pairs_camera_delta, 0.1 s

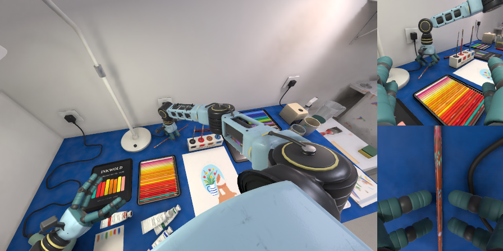R -111 67 809, 0 66 75, -67 -56 49, 16, tips 19 -16 109, 19 16 109, -19 16 109, -19 -16 109. L -274 219 425, 55 -62 55, 83 42 -36, 112, tips 19 66 131, 19 -66 131, -19 -66 131, -19 66 131. Base. Head -34 49. Camera 657, 0 -66 -75

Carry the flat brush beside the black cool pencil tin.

R: position x=+1 y=+4 z=+4 rotation rx=+0.1 ry=+0.0 rz=+0.0 grip=-1 thumb thumb_x=+0 thumb_y=+0 thumb_z=+0 index index_x=+0 index_y=+1 index_z=+0 middle middle_x=+0 middle_y=+0 middle_z=+0 ring ring_x=+0 ring_y=+0 ring_z=+0 | L: position x=+0 y=+0 z=+0 | base forward=+0 left=+0 turn_left=+0.0
